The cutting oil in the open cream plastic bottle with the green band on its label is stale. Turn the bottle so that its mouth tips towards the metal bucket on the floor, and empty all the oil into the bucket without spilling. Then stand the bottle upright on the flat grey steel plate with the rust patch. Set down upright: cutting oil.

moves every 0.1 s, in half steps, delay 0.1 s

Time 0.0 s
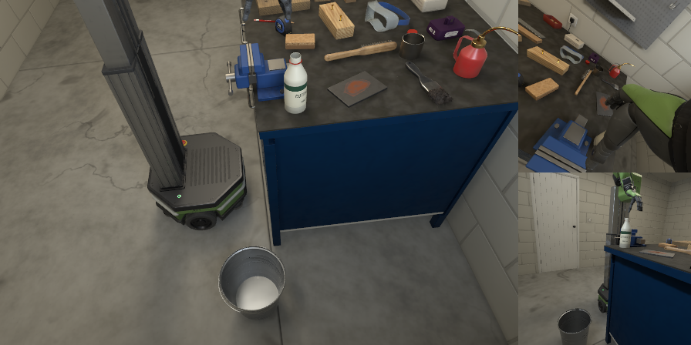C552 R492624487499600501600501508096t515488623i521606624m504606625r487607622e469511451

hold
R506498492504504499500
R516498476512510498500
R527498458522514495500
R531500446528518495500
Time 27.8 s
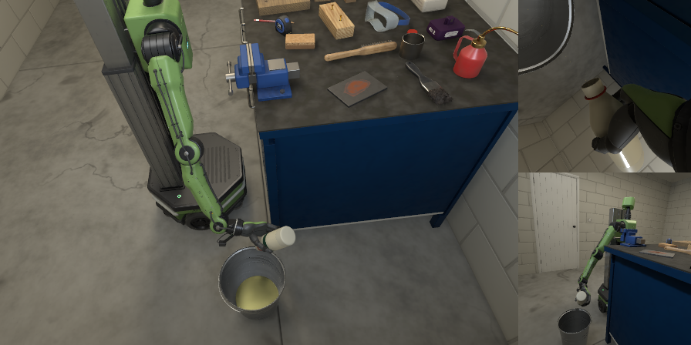C552 R490790388571506430563539567045t516514623i521572624m504577625r487581622e421720449

R483484486546506492500
R483480485552508492500
R484480484554508493500
R484476482555510495500
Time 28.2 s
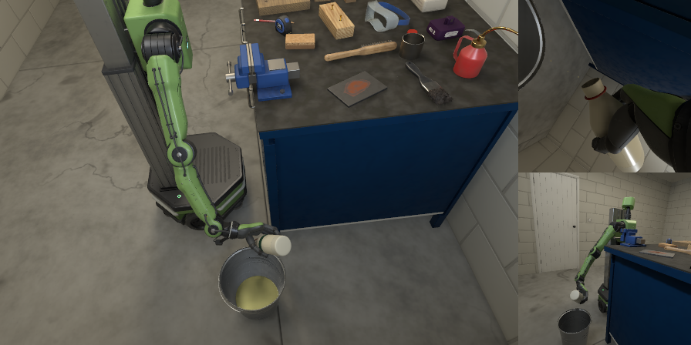C552 R486788385568527432568512572045t516514623i521572624m504577625r487581622e416717444

R486476483555510495500
R489474485553510496500
R489474485553512496500
R491474484554512498500
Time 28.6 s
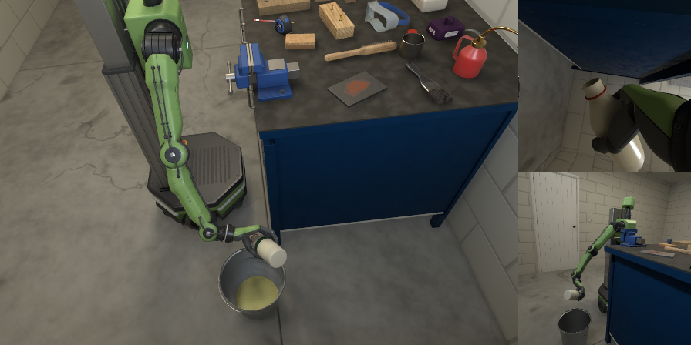C552 R483785382564550442573483566045t516514623i521572624m504577625r487581622e412713439

R491474486554514498500
R494474489554514498500
R497472490554514499500
R499472492554516499500
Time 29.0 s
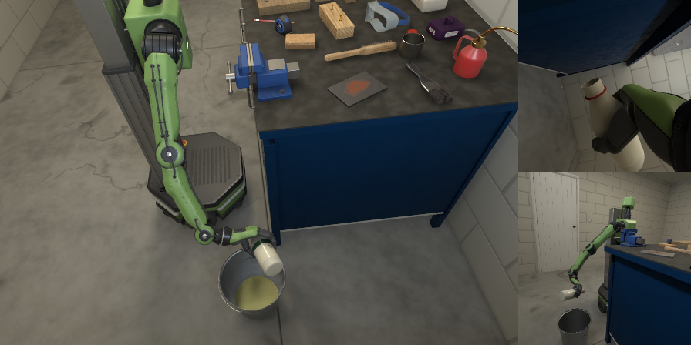C552 R482781381560568459578460547045t516514623i521572624m504577625r487581622e410709435

R502474493554516499500
R506476498554516499500
R509476501552516500500
R513478506552516500500
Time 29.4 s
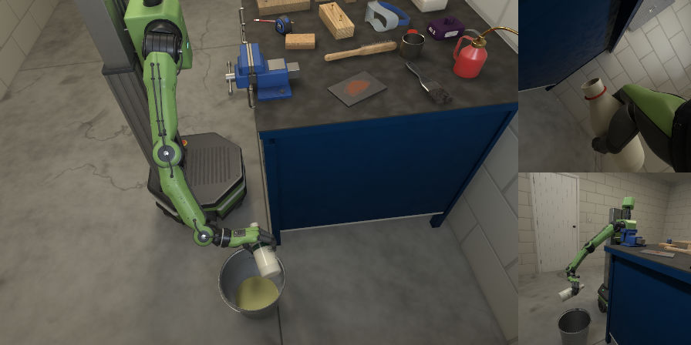C552 R482777381556581481582447519045t516514623i521572624m504577625r487581622e409705432

R515480508552518500500
R516480512552518500500
R517482515552518500500
R521482519553518502500
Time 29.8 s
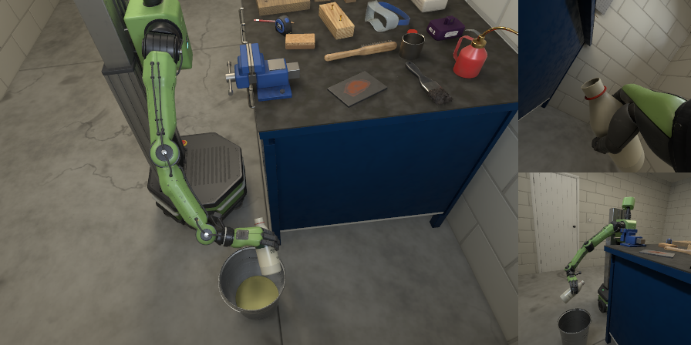C552 R485773385555583506583446489045t516514623i521572624m504577625r487581622e408702430

R524482522553518502500
R527482525553518502500
R528484529553518502500
R531484532551518503500
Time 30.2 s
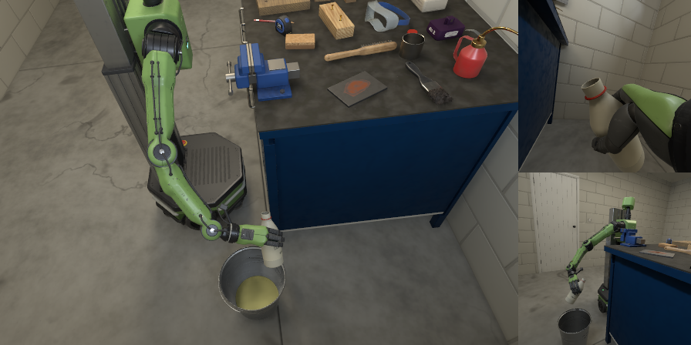C552 R490769391556578530581458459045t516514623i521572624m504577625r487581622e407700428

R532484536552518505500
R536484539549518503500
R536484541543518503500
R533488538535514504500
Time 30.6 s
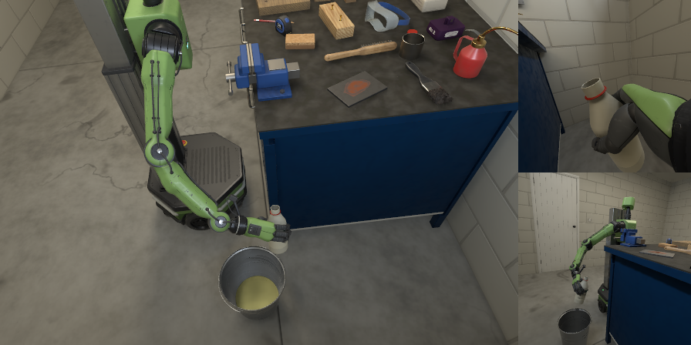C552 R498765402559564549574481436045t516514623i521572624m504577625r487581622e405698427

R527488531528512502500
R517492520
hold
R501500502500500500500
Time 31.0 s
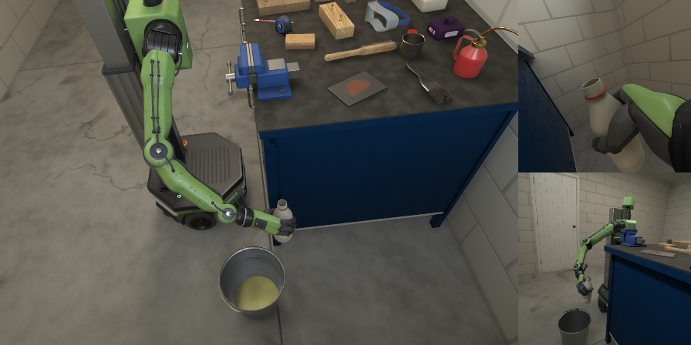C552 R502763406561558554571490430045t516514623i521572624m504577625r487581622e405698427

hold
hold
R500498500
R500492500
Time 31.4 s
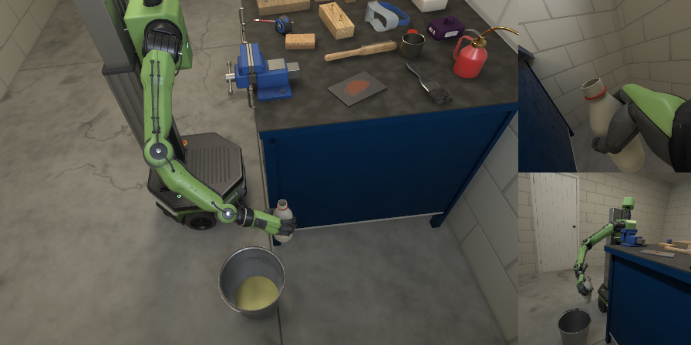C552 R502763406561558554571491430045t516514623i521572624m504577625r487581622e405698427

R500486500
R498478501e500480500
R498472501e500474500
R498466501e500466500
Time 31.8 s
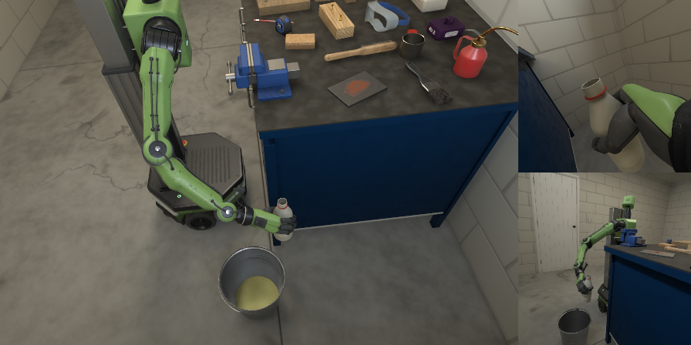C552 R502759406561558554571490430045t516514623i521572624m504577625r487581622e405695427

R501460502e500462500
R501454502e499456498
R500448500e499450496
R498442501e500444494
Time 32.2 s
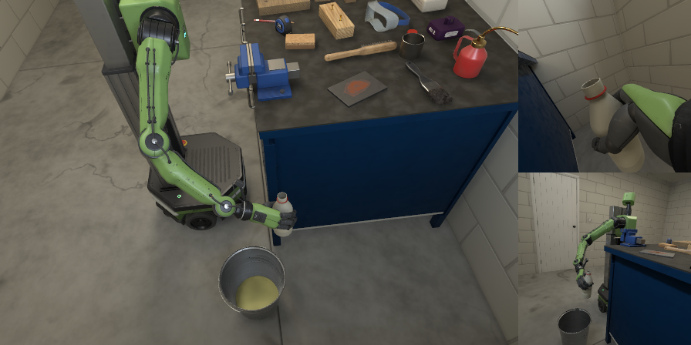C552 R502751406561558554571491430045t516514623i521572624m504577625r487581622e405687427

R498440501e500442494
R499444503e501446496
R498450501e500452500
R498450501e500452500
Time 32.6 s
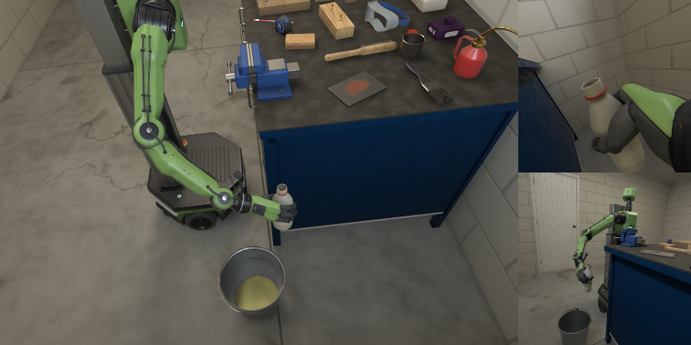C552 R502738406560558555571491431045t516514623i521572624m504577625r487581622e405673426

R498452501e500454500
R499448503e499450498
R499448503e499450498
R498448501e499450498
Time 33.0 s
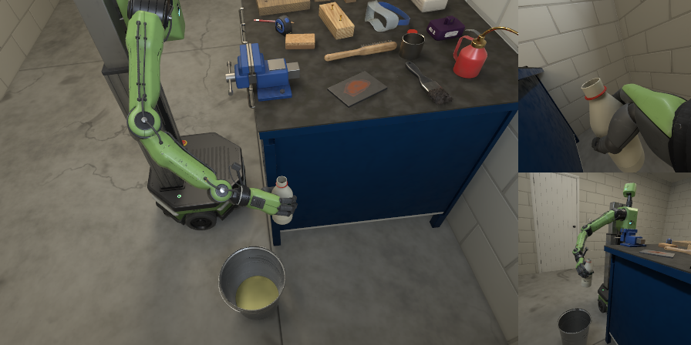C552 R502728406560558555571491431045t516514623i521572624m504577625r487581622e405663426

R496450501e500452500
R496454501e500456500
R499452503e500454500
R499450503e500452500
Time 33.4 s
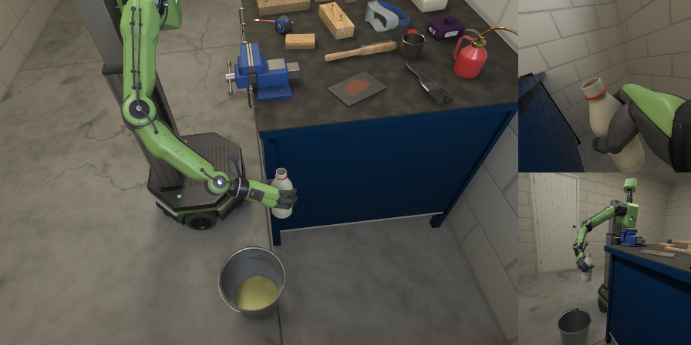C552 R502720406561558555571491430045t516514623i521572624m504577625r487581622e405656426

R499448503e499450498
R498448501e499450498
R498452501e500454500
R498452501e500454500
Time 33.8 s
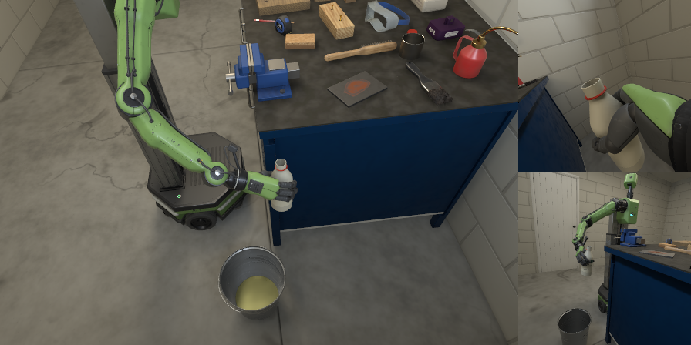C552 R502708406561558555571491430045t516514623i521572624m504577625r487581622e405643426

R499450503e500452500
R499448503e499450498
R499450503e499452498
R498450501e500452500
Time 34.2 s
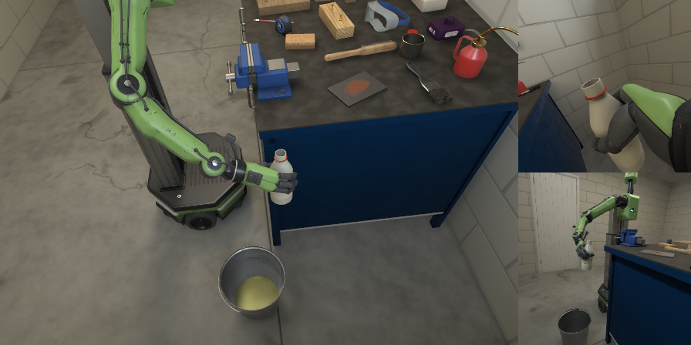C552 R502698406561558555571491430045t516514623i521572624m504577625r487581622e405633426

R498452501e500454500
R498450501e499452498
R499450503e500452500
R499450503e499452498
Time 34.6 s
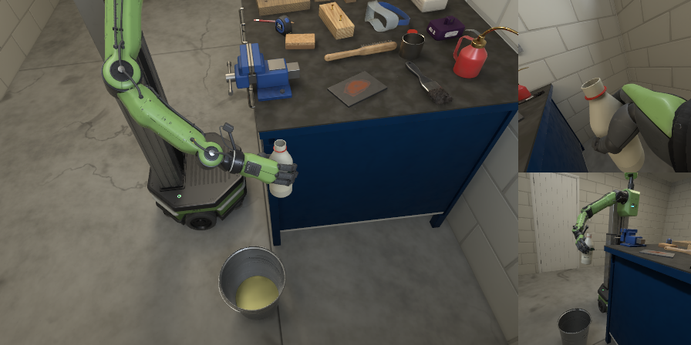C552 R502688406561558555571491430045t516514623i521572624m504577625r487581622e405624426

R499452503e500452500
R499448503e499450498
R498448501e499450498
R498450501e499452498
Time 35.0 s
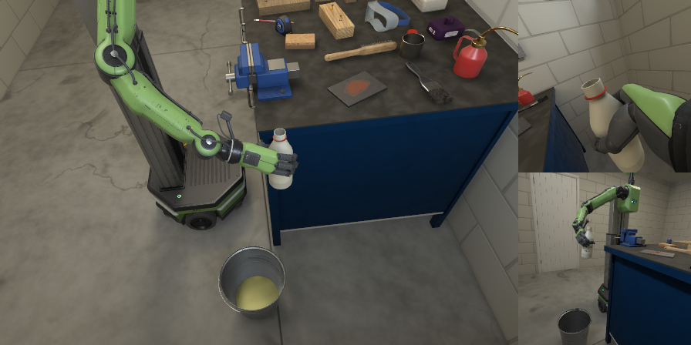C552 R502679406561558555571491430045t516514623i521572624m504577625r487581622e405616426

R496450501e500452500
R499450503e500452500
R499454503e501456502
R499460503e499462504
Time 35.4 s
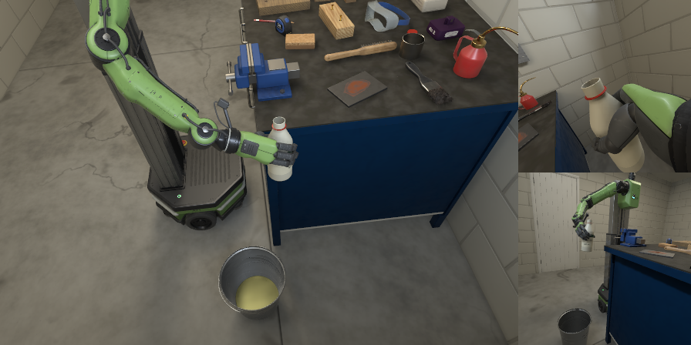C552 R502670406561558555571491430045t516514623i521572624m504577625r487581622e405606426

R498468501e499468504
R498474501e501476502
R501482502e499484498
hold
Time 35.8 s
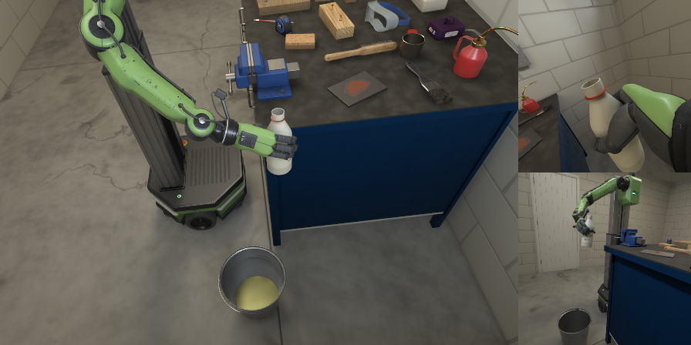C552 R502663406561558554571490430045t516514623i521572624m504577625r487581622e405599427

R502496499
hold
hold
hold
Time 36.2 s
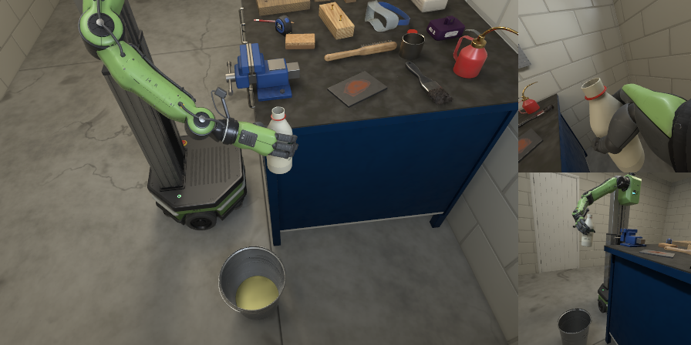C552 R502663406561558554571491430045t516514623i521572624m504577625r487581622e405598427

hold
hold
R519492521509506501500
R541484544517512501500
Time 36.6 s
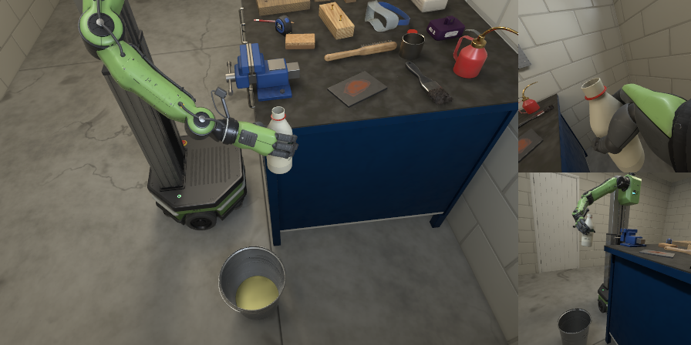C552 R503662407562557554570492429045t516514623i521572624m504577625r487581622e405598427

R562478564516516499500
R574474575510518499500
R579468584504520499500
R578466586499520498500
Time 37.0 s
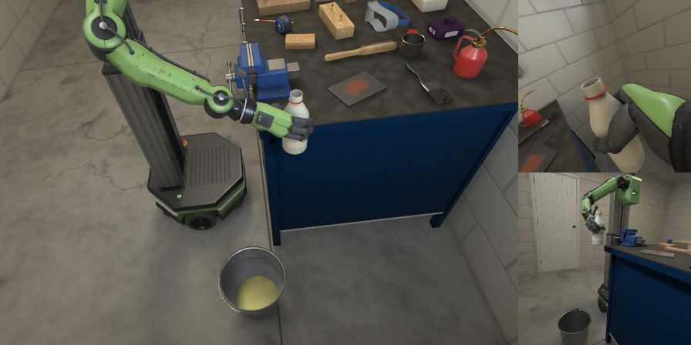C552 R516658420568552552562498421045t516514623i521572624m504577625r487581622e405600428

R580468592497520499500
R581470596497518499500
R582476600498514501500
R584480599498508501500
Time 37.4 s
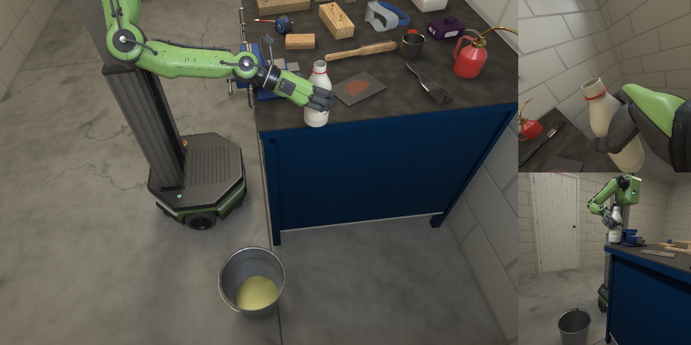C552 R532651439575552542551497414045t516514623i521572624m504577625r487581622e411612438

R585486601
R584490599500496500500
R583496597500492500500
R581500596500490500500
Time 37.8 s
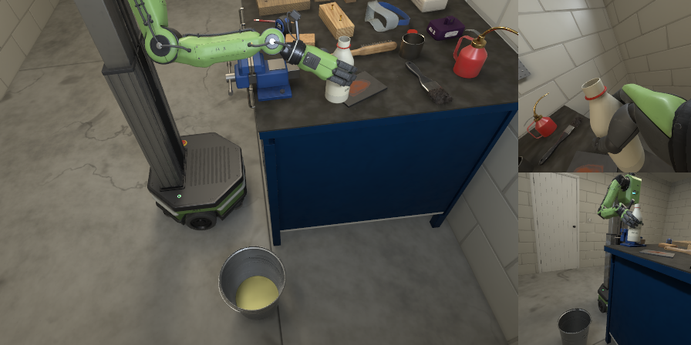C552 R552649462574552542551497414045t516514623i521572624m504577625r487581622e430626462

R575510591501490502500
R568516583500490500500
R552520565500490500500
R537518549500492500500
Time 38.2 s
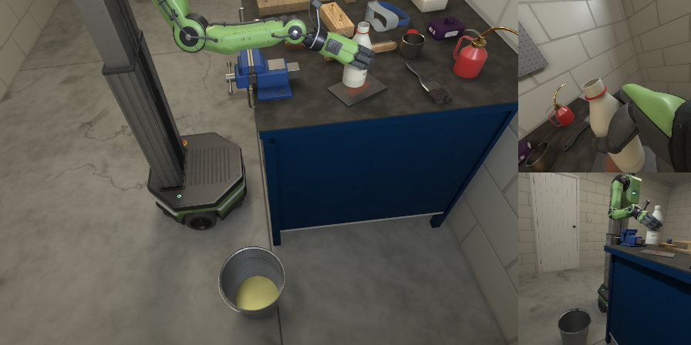C552 R565651478571553547556497418045t516514623i521572624m504577625r487581622e442627475

R519510527
hold
hold
hold
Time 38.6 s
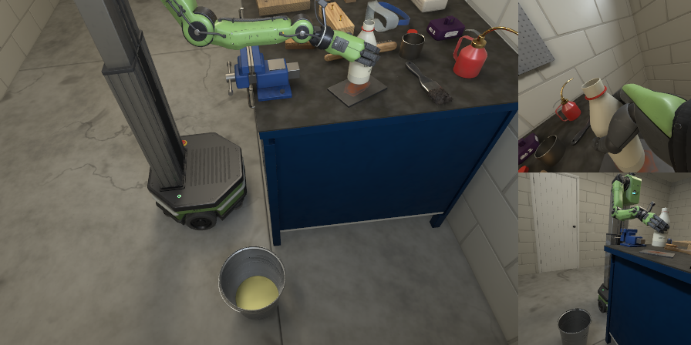C552 R568653483570553548559497419045t516514623i521572624m504577625r487581622e447626480

hold
hold
R500500500
R499502498
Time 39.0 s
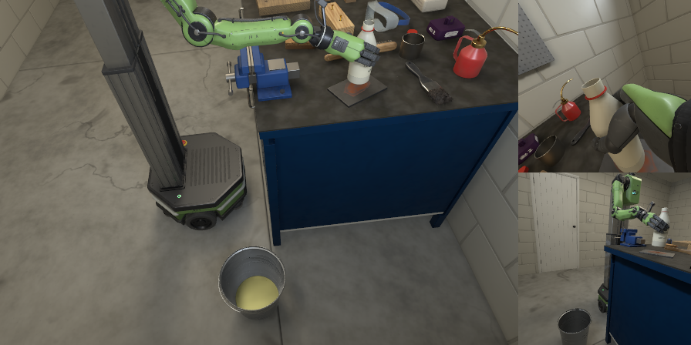C552 R568653483570553548559497419045t516514623i521572624m504577625r487581622e447626480

hold
hold
hold
hold
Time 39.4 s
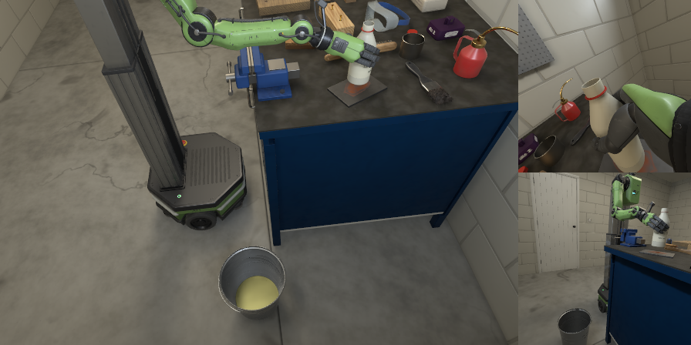C552 R568654483570553548558497419045t516514623i521572624m504577625r487581622e447626480

hold
hold
hold
hold
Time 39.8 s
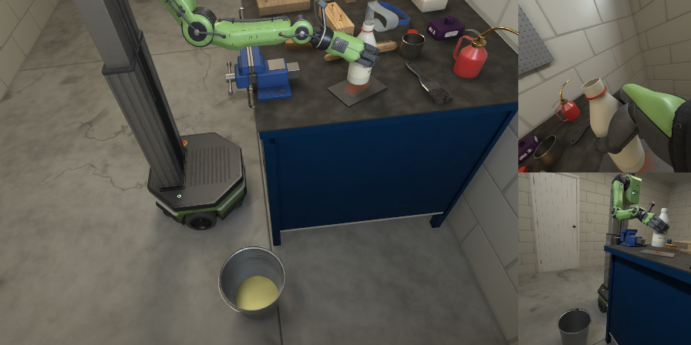C552 R568654483570553548558497419045t516514623i521572624m504577625r487581622e447626480

R501510502
R501522502499498498500
R499528504
R501524502499498498500
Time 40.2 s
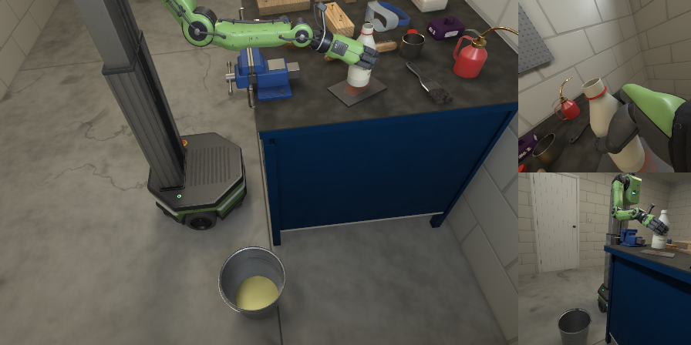C552 R568657483570552549559496419045t516514623i521572624m504577625r487581622e447626481

R500518500
R500516500
R498514501
R500510500
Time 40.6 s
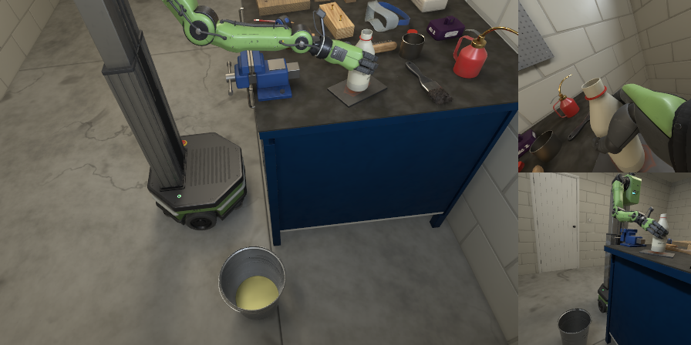C552 R568661483570552549560496420045t516514623i521572624m504577625r487581622e448625481

hold
R500502500
hold
hold
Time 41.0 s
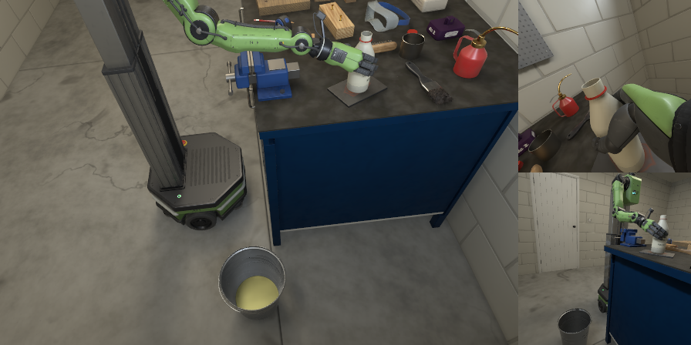C552 R568662483570552549560496420045t516514623i521572624m504577625r487581622e448625482

hold
R500498500t500518498i500490499m500494499r500497500
Rt500499500i500499500m500499500r500499500
Rt500499500i500501500m500501500r500502500
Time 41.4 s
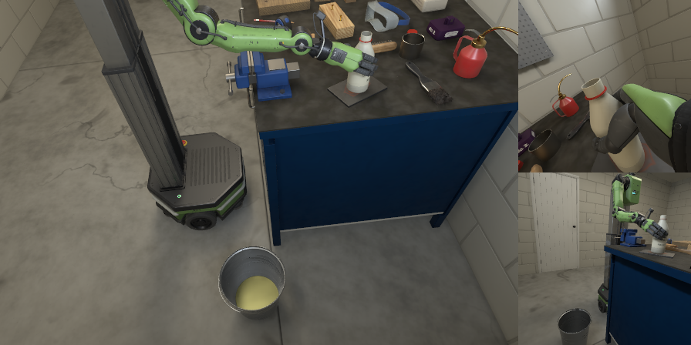C552 R568661483570552549560496420046t516514623i521573625m504577625r487581622e448625482

Rt500498500i500502500m500503500r500503500
Rt500498500i500503500m500504500r500505500
Rt500494500i500511500m500508499r500508500
Rt500485500i500521500m500515500r500514500
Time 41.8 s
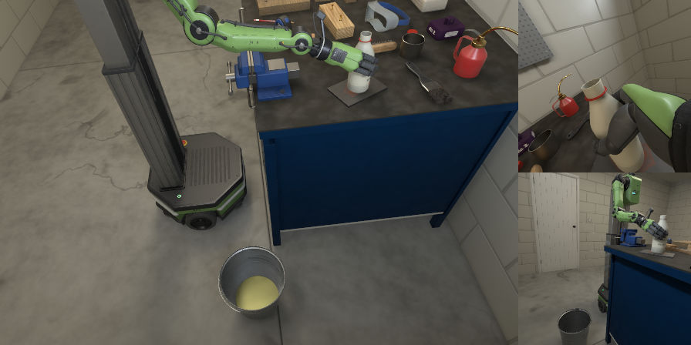C552 R568661483570552549560496420053t516510623i521576625m504580626r487585622e448625481

Rt500480500i500526500m500521500r500519500
Rt500483499m500519500r500514500
Rm500512500r500509499
Ri500503499
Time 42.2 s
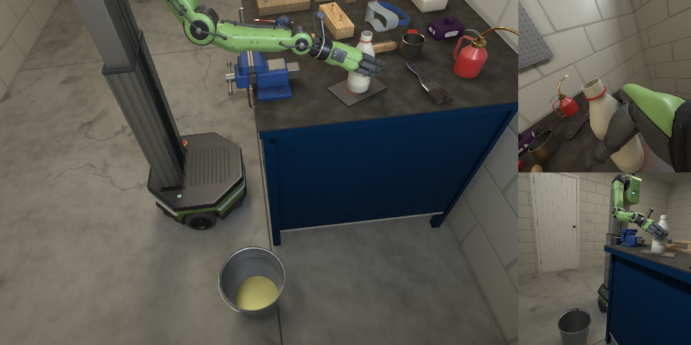C552 R568661483570552549560496420096t516489623i521603625m504603626r487604622e448625481

Rm500502500
R497498499
R491490492
R483480485500502500500t499500500
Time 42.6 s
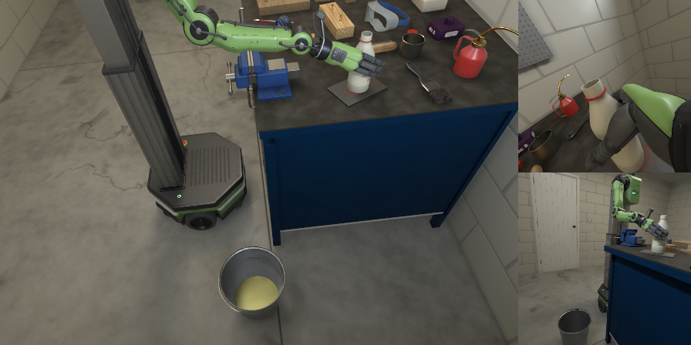C552 R568661483570552549559496420096t516488623i521605624m504606626r487606621e448625481

R472470477500504500500
R462464472500504500500
R450454470500504500500
R443448466499506498500
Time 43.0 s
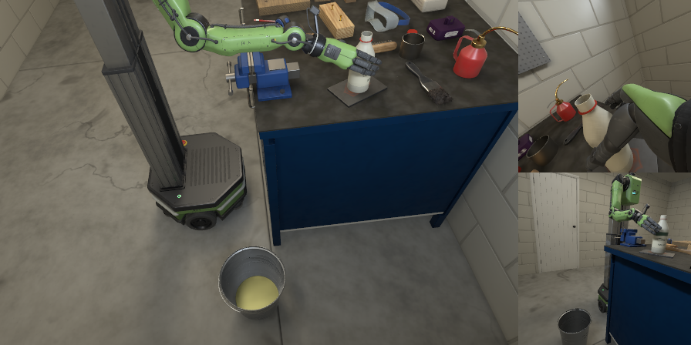C552 R562655478571552547557496418096t515488623i521606624m504606626r487606621e442627477

R440446464
R444448470500504500500
R453456477500504500500
R465466484
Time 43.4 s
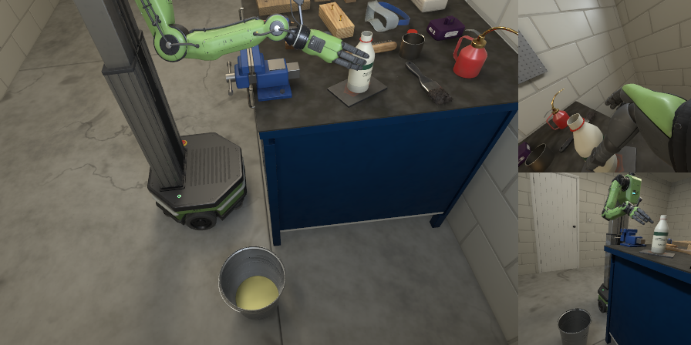C552 R550644470573552544554495416096t515488623i521606624m504606626r487606621e430628465

R481482493
R496494499500500500500
hold
hold
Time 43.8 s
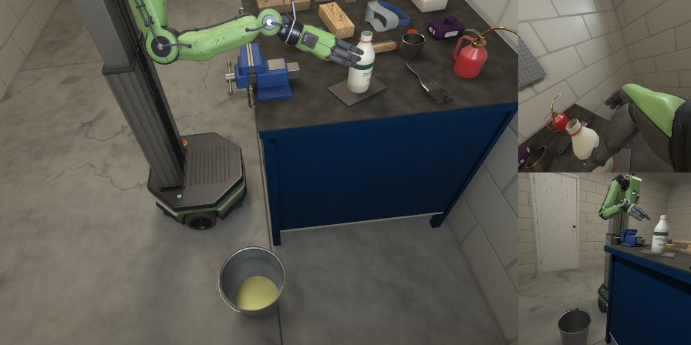C552 R547640469574552544553495416096t515488623i521606624m504606626r487606621e426626460

hold
hold
hold
hold
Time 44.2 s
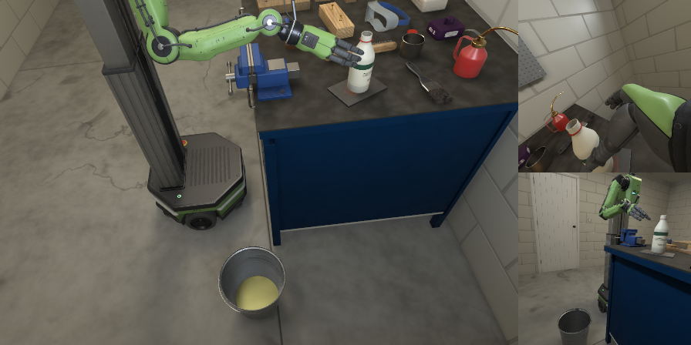C552 R547640469574552544553495416096t515488623i521606624m504606626r487606621e426626460

hold
hold
hold
hold
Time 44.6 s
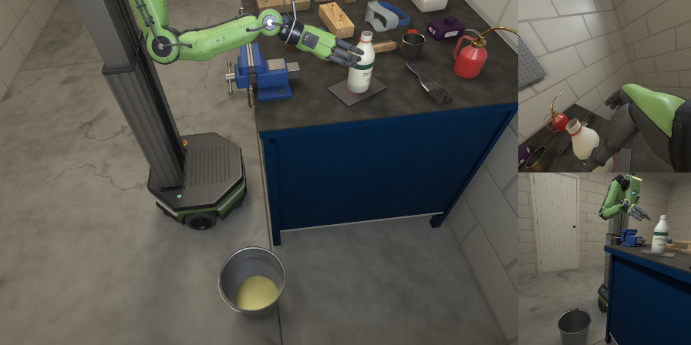C552 R547640469574552544553495416096t515488623i521606624m504606626r487606621e426626460

hold
hold
hold
hold
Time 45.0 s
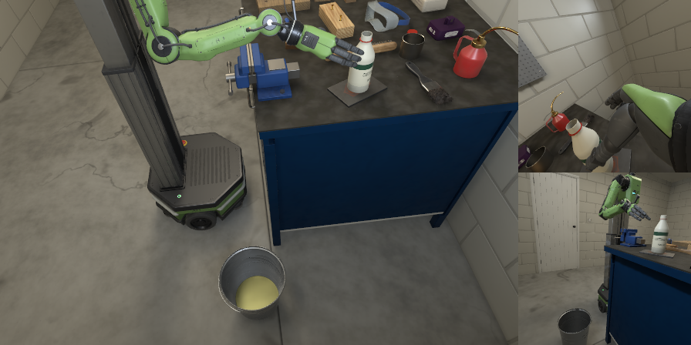C552 R547640469574552544553495416096t515488623i521606624m504606626r487606621e426626460

hold
hold
hold
hold
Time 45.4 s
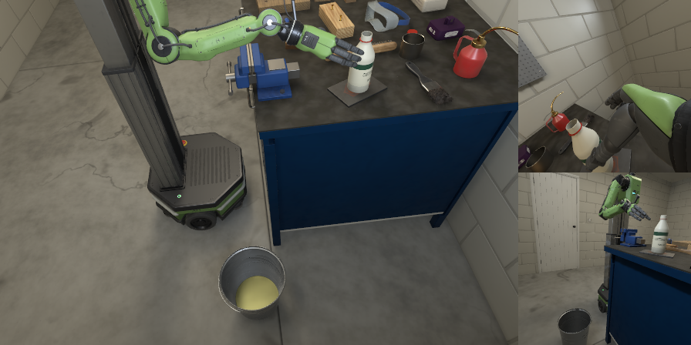C552 R547640469574552544553495416096t515488623i521606624m504606626r487606621e426626460

hold
hold
hold
hold
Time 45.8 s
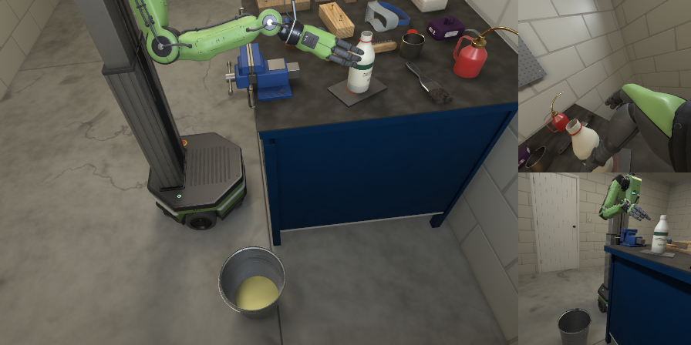C552 R547640469574552544553495416096t515488623i521606624m504606626r487606621e426626460

done
